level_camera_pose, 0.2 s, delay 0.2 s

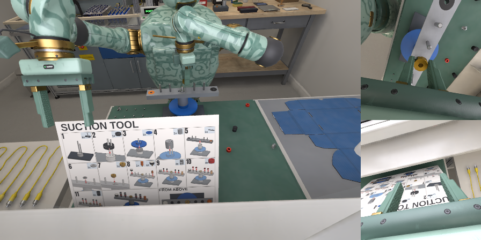R -245 243 259, -1 87 -50, -100 -2 -1, 75. L 6 372 613, 0 100 0, 20 0 -98, 26. Base. Camera 577, -3 70 72, 100 5 0
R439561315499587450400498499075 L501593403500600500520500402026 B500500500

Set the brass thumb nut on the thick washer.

L499593403500600500520500402016
